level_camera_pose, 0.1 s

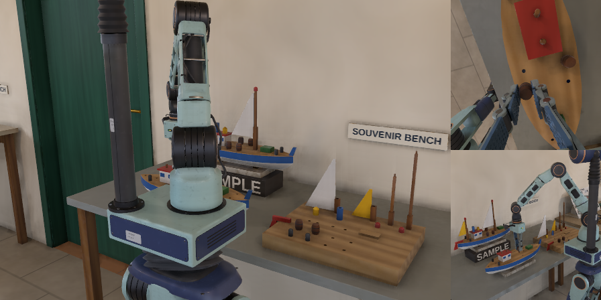R -161 488 1533, 1 100 -1, 57 0 82, 22. Base. Camera 609, 0 26 97, 100 1 0
R460622633501600499557500582022 B500500500

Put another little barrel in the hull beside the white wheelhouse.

R456625636500600500557500582013
